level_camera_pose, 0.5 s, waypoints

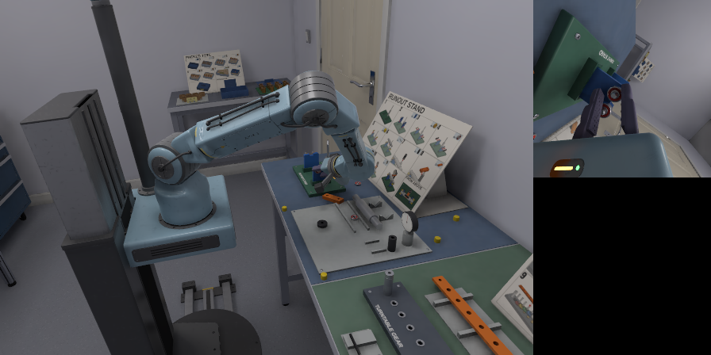R 125 532 1046, -54 43 72, -70 -71 -11, 27. Base. Camera 611, -4 46 89, 100 8 0
R531633512446543572430429489027 B500500500

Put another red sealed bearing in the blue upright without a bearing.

R532632510445543572430429489027
